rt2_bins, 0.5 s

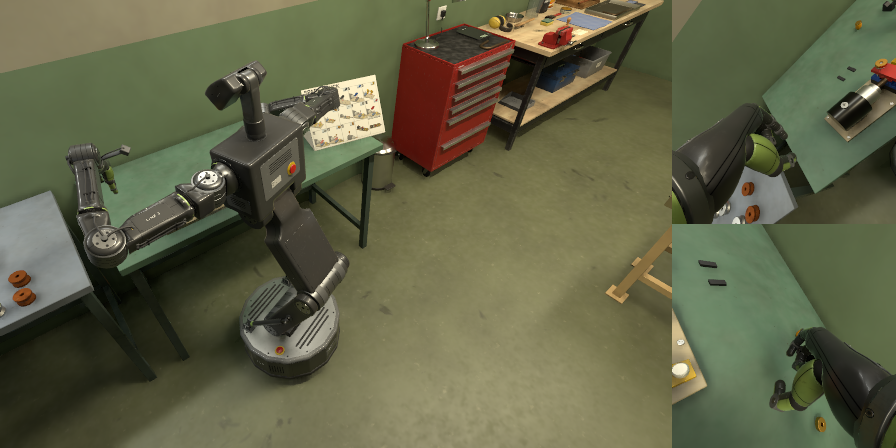R 411 -326 937, 0 -1 -100, 98 22 0, 26, tips 16 18 106, 16 75 108, 6 44 74, -10 40 66, -22 39 59. L 398 320 1156, 0 0 -100, -87 49 0, 13, tips 15 -27 124, 15 -67 125, 6 -43 74, -10 -40 66, -21 -39 59. Base. Camera -753 789 1980, 36 -60 -71, -86 -52 0

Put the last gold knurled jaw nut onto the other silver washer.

0 134 35 107 129 128 92 185 128 128 128 128 128 128 128 128 128 128 128 128 128 128 128 128 128 128 128 128 128 220 128 128 128 128 128 128 128 128 128 128 128 128 128 128 128 128 128 128
